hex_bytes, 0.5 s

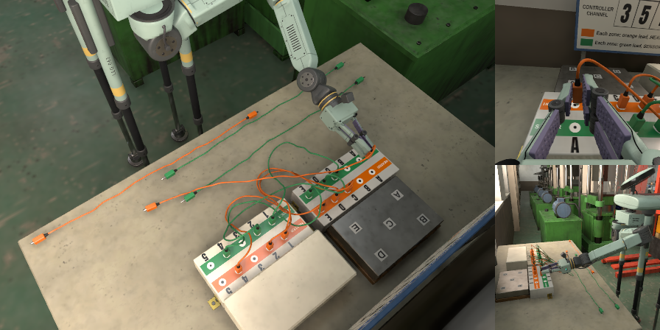R 331 882 590, 56 18 -81, -81 -7 -58, 13. Base. Camera 1009, 1 86 52, 100 -1 0

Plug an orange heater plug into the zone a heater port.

75E7F395C84D7C4893FF6800800800
